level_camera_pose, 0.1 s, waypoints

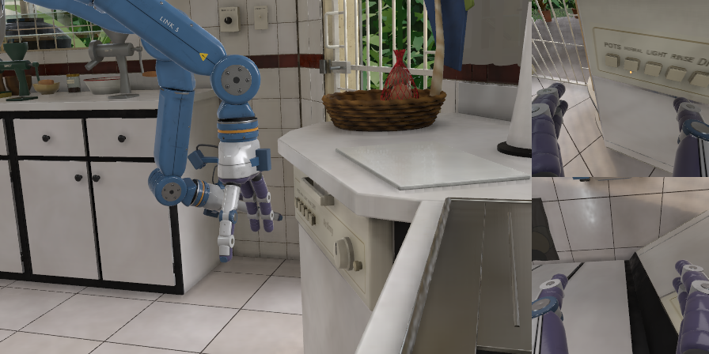R -45 289 947, 1 100 -1, 33 0 94, 126, tips 0 -75 146, 12 74 147, -12 74 147. L -31 384 1463, 82 37 43, 46 1 -89, 126, tips 0 75 145, 12 -74 147, -12 -74 147. Camera 1151, -1 21 98, 100 5 0
R489572487501600499533500594126t500500500i500500500m500500500 L492596616582537543546501411126t500500500i500500500m500500500

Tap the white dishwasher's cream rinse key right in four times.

R489572487501600499533501594126 L493596616583536543546500411126
